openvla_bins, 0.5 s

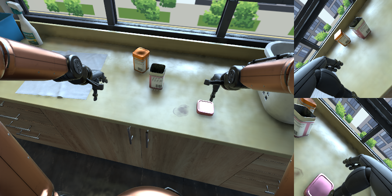R 275 -32 694, -12 60 79, 23 -76 61, 81, tips 13 -10 103, 18 89 104, 3 90 105, -11 90 102. L -188 -35 655, 0 65 76, -22 74 -64, 81, tips 13 10 103, 18 -89 104, 3 -89 105, -11 -90 102. Camera 1483, 0 -65 -76

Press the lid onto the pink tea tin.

129 151 157 133 117 135 255 128 128 128 128 128 128 128 128 128 128 128 128 128 128 128 128 128 128 255 128 128 128 128 128 128 128 128 128 128 128 128
